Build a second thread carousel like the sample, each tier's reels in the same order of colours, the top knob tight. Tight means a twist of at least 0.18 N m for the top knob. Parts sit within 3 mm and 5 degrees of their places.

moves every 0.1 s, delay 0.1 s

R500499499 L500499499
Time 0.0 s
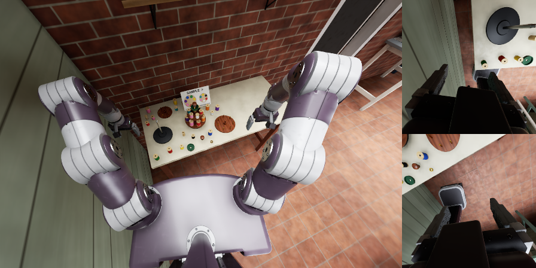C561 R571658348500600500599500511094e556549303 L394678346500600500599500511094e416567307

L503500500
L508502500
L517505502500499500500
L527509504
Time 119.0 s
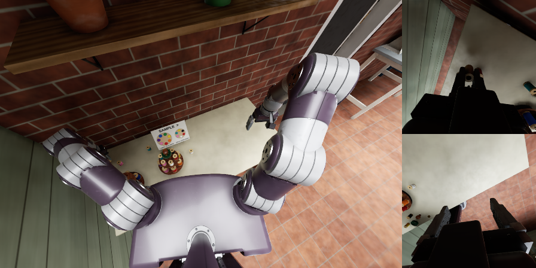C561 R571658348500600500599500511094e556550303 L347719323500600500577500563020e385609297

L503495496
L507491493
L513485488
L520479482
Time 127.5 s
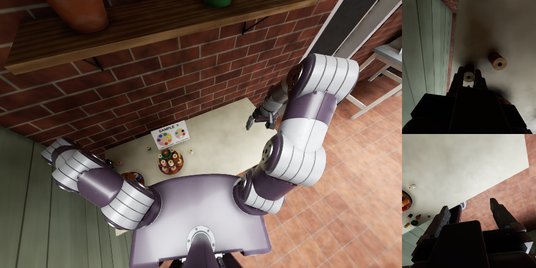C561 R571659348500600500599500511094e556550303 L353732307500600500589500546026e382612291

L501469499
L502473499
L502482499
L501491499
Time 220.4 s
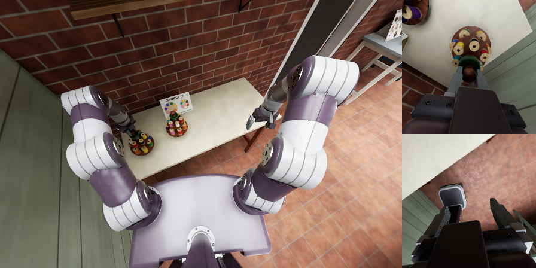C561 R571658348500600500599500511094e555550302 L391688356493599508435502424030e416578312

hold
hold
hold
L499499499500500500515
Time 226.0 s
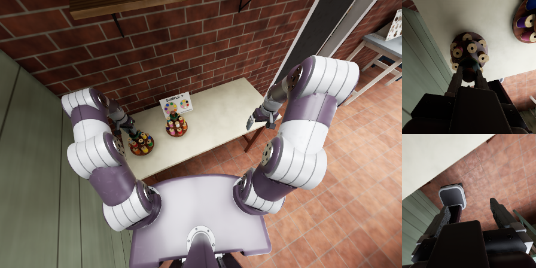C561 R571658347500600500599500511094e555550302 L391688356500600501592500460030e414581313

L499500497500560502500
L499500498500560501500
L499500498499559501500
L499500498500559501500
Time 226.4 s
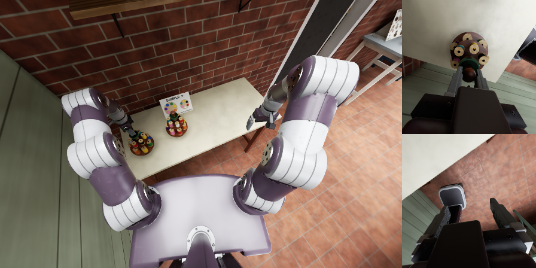C561 R570658347500600500599500511094e555550302 L391688356500600501538500407030e414581313

L499500498500560501500
L499500498500560501500
L499500498500560501500
L499500498500555501500
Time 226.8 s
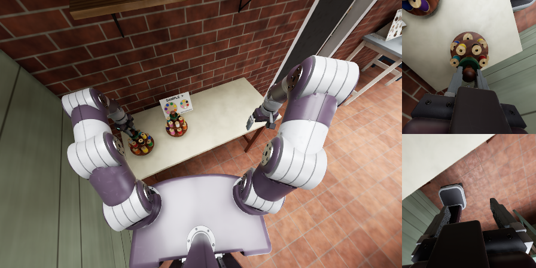C561 R570658348500600500599500511094e555550302 L391688356500600501443501418030e414581313

L499500498500535501500
hold
hold
hold
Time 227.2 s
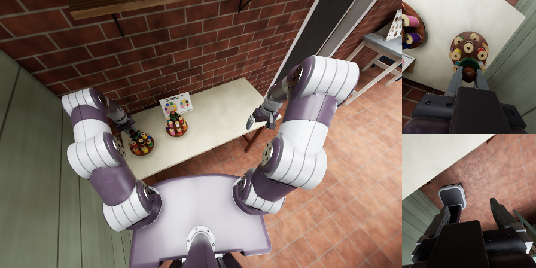C561 R570658348500600500599500511094e555550302 L391688356500600501427500431030e414581313

L499500498500500501515
L499500498500500501511
hold
hold
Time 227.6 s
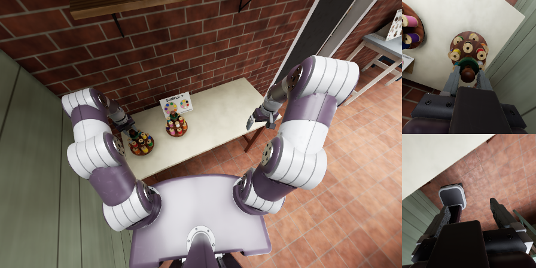C561 R571658348500600500599500511094e555550302 L391688356499600501427500432041e415581313

L500499500500486500500
L500499500500463500500
L500499500500447499500
L501499499501441499500
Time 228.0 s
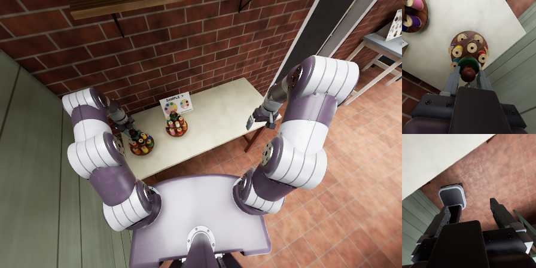C561 R571658348500600500599500511094e555550302 L391688356500600500465500406041e414581313

L501499498501440500500
L501499498500440500500
L500499499500440500500
L500499500500441500500
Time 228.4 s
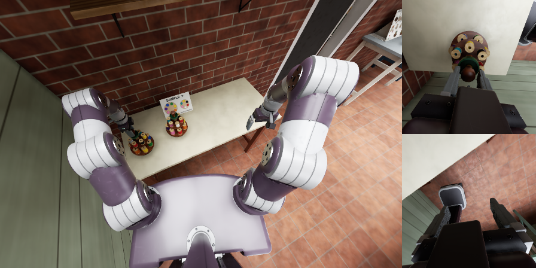C561 R571658348500600500599500511094e555550302 L391688356499600501552501414041e415581313

L500499500500441499500
L500499500501441499500
L500499499501440500500
L500499498500440500500
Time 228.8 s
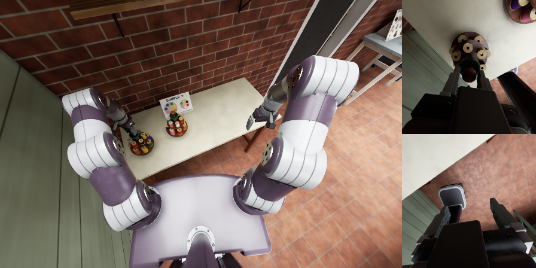C561 R571658348500600500599500511094e555550302 L391688356499600501599501486041e415581313

L500499499500441499500
L500499499501441499500
L501499499500440500500
L501499499500440500500
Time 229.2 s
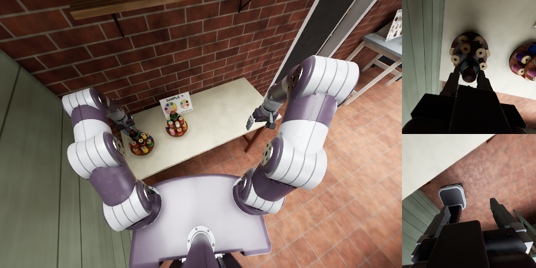C561 R571658348500600500599500511094e555550302 L391688356499600500565500576041e415581313

L500499499501441499500
L500499498501441499500
L500499499500441500500
L501499499500440500500
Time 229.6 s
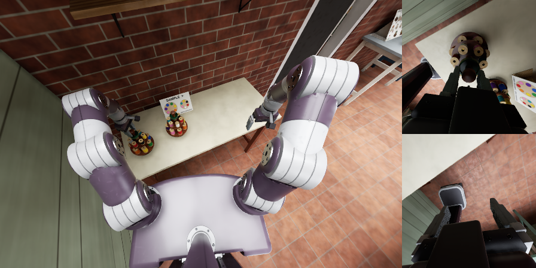C561 R571658348500600500599500511094e555550302 L391688356499600500482500598041e414581313

L501499499501440500500
L500498499501441500500
L500498499501441500500
L500499499501441499500
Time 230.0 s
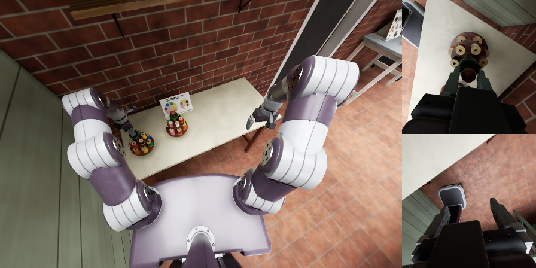C561 R571658348500600500599500511094e555550302 L391688356499600501418499558041e415581313

L500499499500441499500
L500499499500440500500
L501499499500453500478
L501499499500478500500
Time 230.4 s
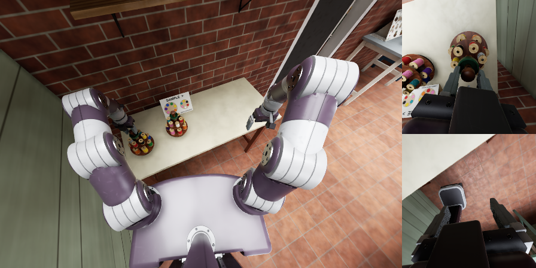C561 R571658348500600500599500511094e555550302 L391688356500600500403500476031e414581313

hold
hold
L500499499500513500500
L499500499500537501500
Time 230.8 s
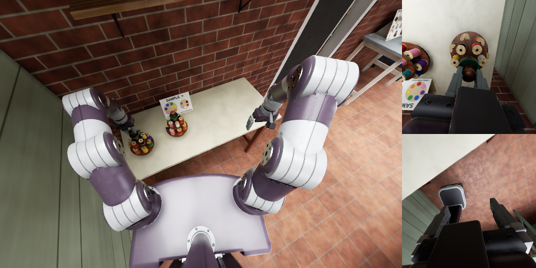C561 R571658348500600500599500511094e555550302 L391688356500600500402500482030e414581313

L499501499500554501500
L499501499500559501500
L499501499500559501500
L499501499500560501500
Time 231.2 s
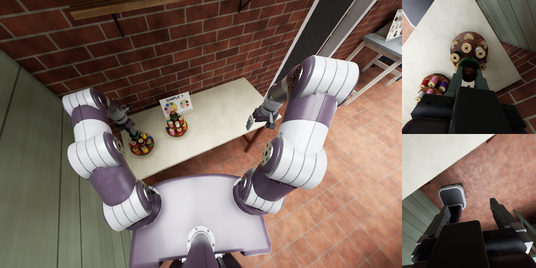C561 R570658348500600500599500511094e555550302 L391688356500600500421500561030e414581313

L499501499500560501500
L499501499500559501500
L499501499500559501500
L499501499500560500500
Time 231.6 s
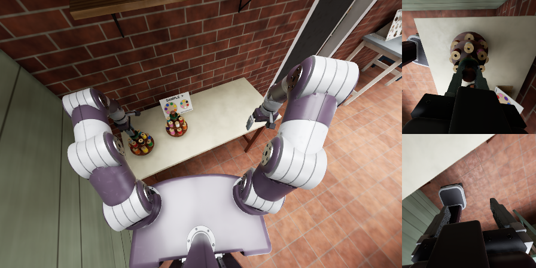C561 R570658348500600500599500511094e555550302 L391688356499600501497499600030e414581313

L499501499500560500500
L499501499500560501500
L499501499500560501500
L499502499500560501500
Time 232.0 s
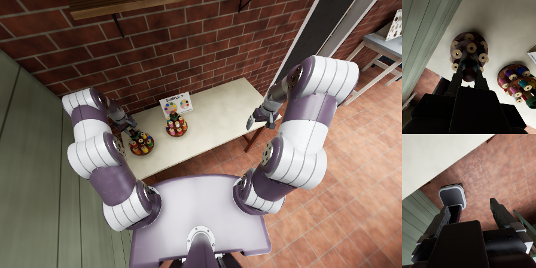C561 R570658348500600500599500511094e555550302 L391688356500600501576499565030e414581313

L499502499499560501500
L500502499499560501500
L499502499500559501500
L499501499500559501500
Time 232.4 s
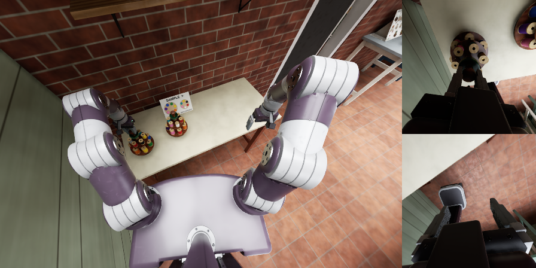C561 R570658348500600500599500511094e555550303 L391688357500600501596500471030e414581313

L499501499500560501500
L499501499500560502500
L499502499500560502500
L499502499500560501500
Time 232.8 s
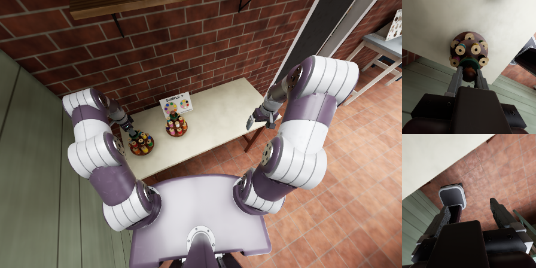C561 R570658348500600500599500511094e555550302 L391688356500600500538500407030e414581314

L499502499500560501500
L499502499500560500500
L499502499500560500500
L499502499500560501500
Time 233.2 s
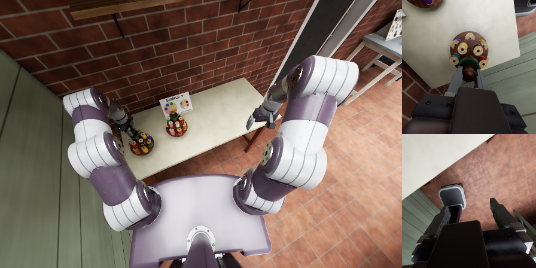C561 R570658348500600500599500511094e555550303 L391688357500600500452500412030e414582314

L499502499500546501500
L499502499500523500500
hold
hold
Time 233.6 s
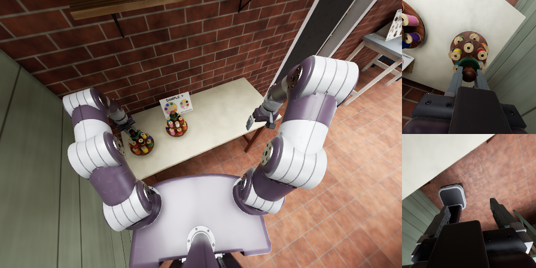C561 R570658348500600500599500511094e555550303 L390688357500600500427500432030e414581314

hold
L500501499500500500514
L500501499500500500511
hold
hold
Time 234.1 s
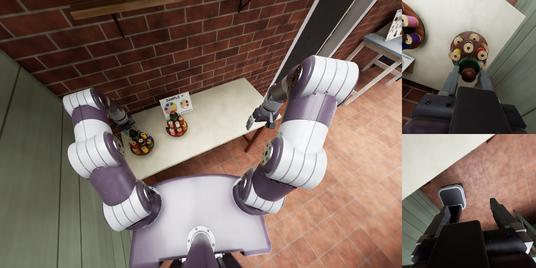C561 R571658348500600500599500511094e555550302 L391689356500600500427500432041e414582313

L500499498500486500500
L500499498501463500500
L500499498501446500500
L500499499500441500500
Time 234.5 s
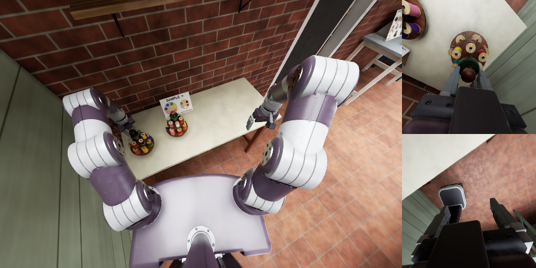C561 R571658348500600500599500511094e555550302 L391689356500600501466501406041e414581313

L500499500500441500500
L500499500500440500500
L501499499500440499500
L501499499501441499500
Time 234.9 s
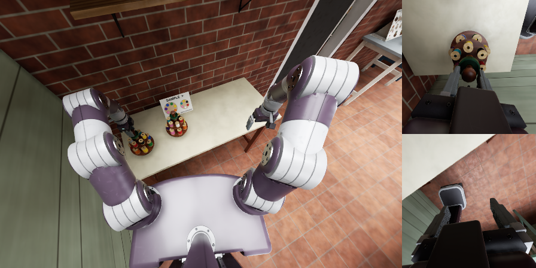C561 R571658348500600500599500511094e555550302 L391689356500600500551501414041e414581313

L500499499500441500500
L500499498500440500500
L500499499500440500500
L500498499501440499500
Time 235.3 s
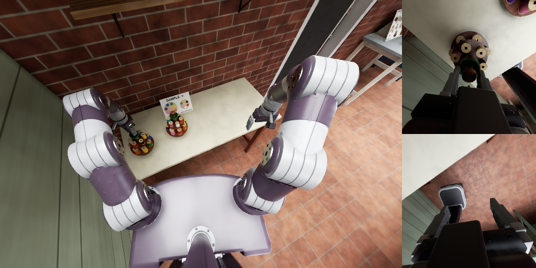C561 R571658348500600500599500511094e555550302 L391689356499600501597501475041e414581313

L501499499501440499500
L501499499500441500500
L501499499500441500500
L500499499501441499500
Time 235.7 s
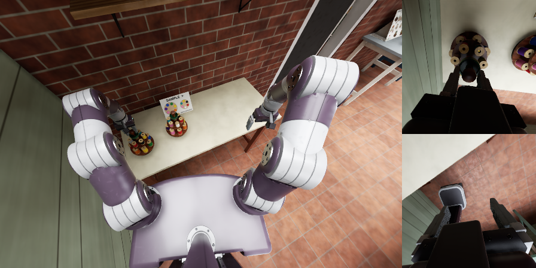C561 R571658348500600500599500511094e555550302 L391689356499600500573500568041e415581313

L500499499501440499500
L500499499500440500500
L500499499500441500500
L500499499501441500500
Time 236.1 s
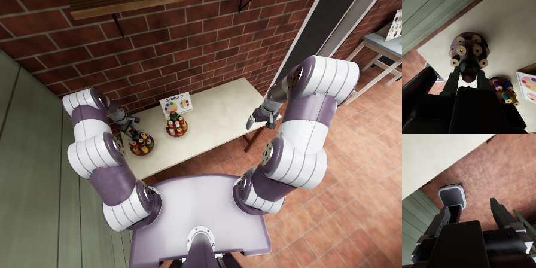C561 R571658348500600500599500511094e555550302 L391689356499600500493500600041e415581313

L500499499501440499500
L501499499501440499500
L500499499500441500500
L500499499500441500500
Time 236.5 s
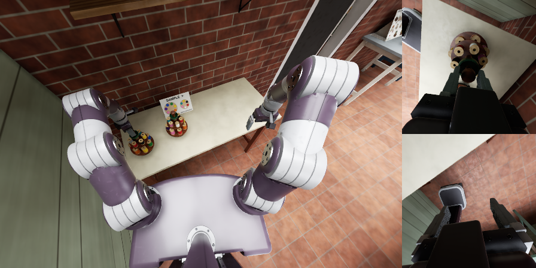C561 R571658348500600500599500511094e555550302 L391689356500600500418499558041e414581313

L500499499501441500500
L501499498501441500500
L501499499500454500478
L500499499500477500500
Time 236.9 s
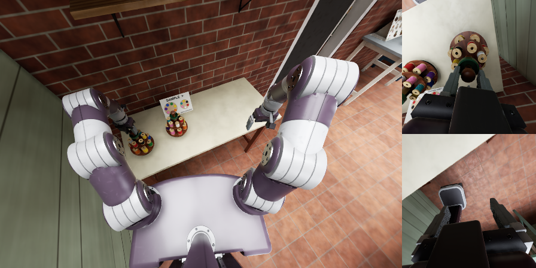C561 R571658348500600500599500511094e555550302 L391689356499600500402500480031e415581313

hold
hold
L499499499500514500500
L499500500500537500500
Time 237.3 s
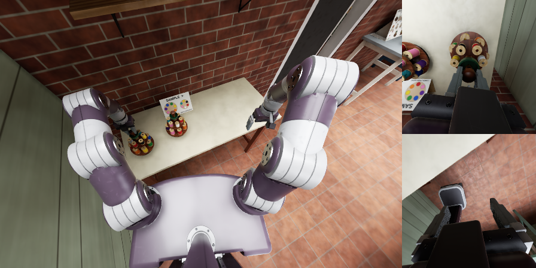C561 R570658348500600500599500511094e555550302 L391689356499600500402500482030e414581313

L499501500500554500500
L499501500500559500500
L500501500500560501500
L500501499500561501500
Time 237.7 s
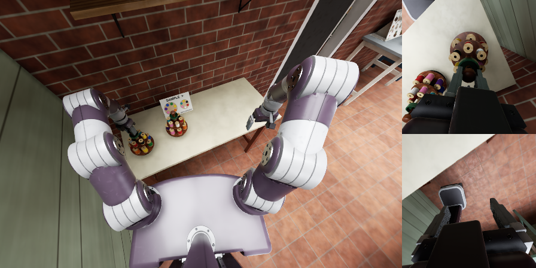C561 R570658348500600500599500511094e555550303 L391689356500600500414499551030e414582314

L500501499500561500500
L500501499500561500500
L500501499500560501500
L500501499500560501500
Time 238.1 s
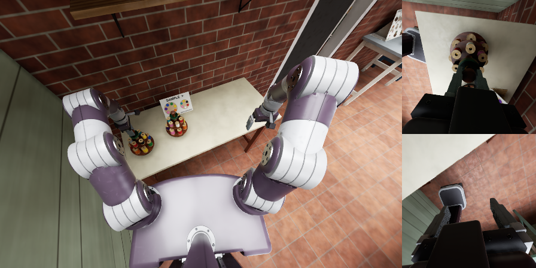C561 R570658348500600500599500511094e555550302 L391689356499600501497499600030e414581313

L500501499500561500500
L500501498499561500500
L500501498499560501500
L500501498499560501500
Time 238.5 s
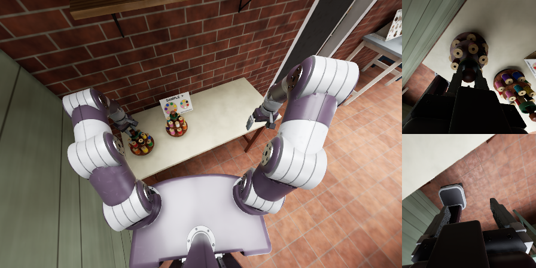C561 R570658348500600500599500511094e555550302 L391689356500600501568499573030e414581313

L500501498499561501500
L500501498499561501500
L500501498499561501500
L499501498500561502500
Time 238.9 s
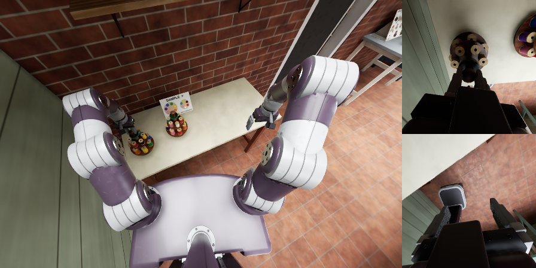C561 R570658348500600500599500511094e555550302 L391689356500600501600500494030e414582313

L499501498500561502500
L499500498500560501500
L499500498500560501500
L499500498500561501500
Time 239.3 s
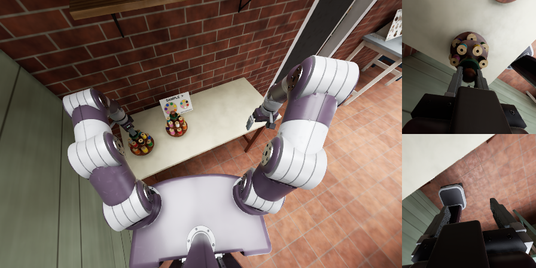C561 R570658348500600500599500511094e555550302 L391689356500600501549500413030e414582313

L499500499500561501500
L499500499500560501500
L498500499500560501500
L498500499500561501500
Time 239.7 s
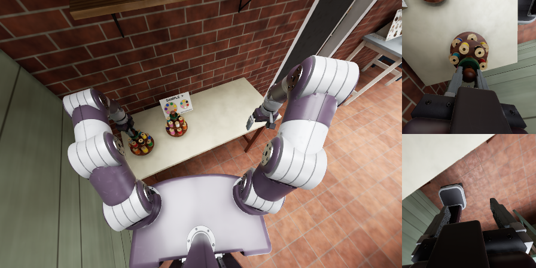C561 R570658348500600500599500511094e555550302 L391689356500600500473500404030e414582314

L499500499500548501500
L499500499500524501500
hold
hold
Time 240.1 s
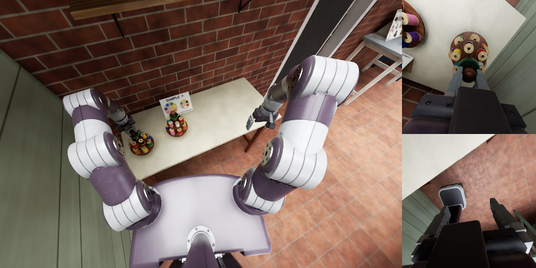C561 R570658348500600500599500511094e555550302 L391689356500600500427500431030e414582313

L499500499500500501515
L499500499500500501511
hold
hold
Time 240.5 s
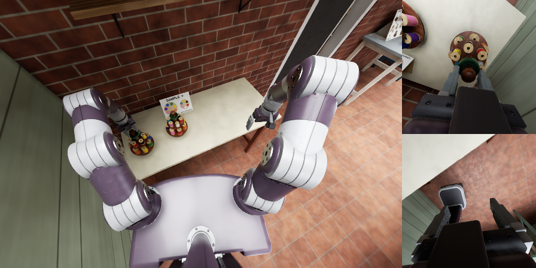C561 R571658348500600500599500511094e555550302 L391689356499600500427500431041e414582313

L500499499500496500500
L500499499500476500500
L500499499501454500500
L500499499501444500500
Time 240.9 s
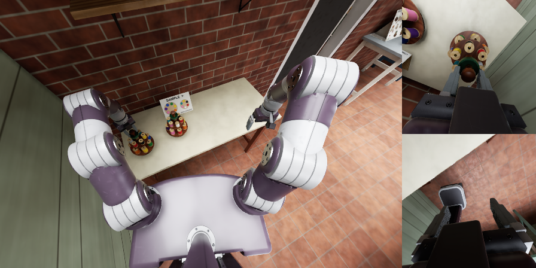C561 R571658348500600500599500511094e555550302 L391689356499600500446500416041e414582313

L500499499500441499500
L501499499500441499500
L501499499500441500500
L501499499500441500500
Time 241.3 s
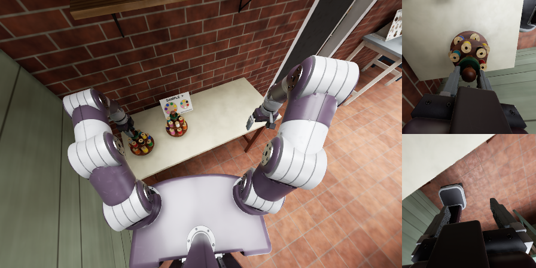C561 R571658348500600500599500511094e555550302 L391689356499600500540501408041e414582313

L500499499501441500500
L500499499501442500500
L500499499500442499500
L501499499500441499500
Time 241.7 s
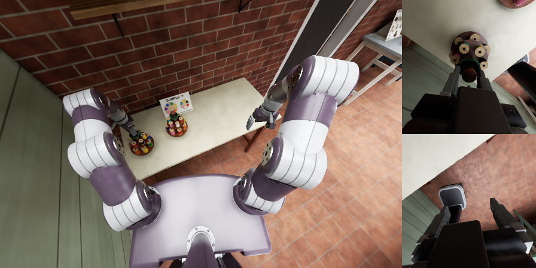C561 R571658348500600500599500511094e555550302 L391689356499600501592501461041e414582313

L500499499500441500500
L500499499501441500500
L500499499501441499500
L501499499501441499500
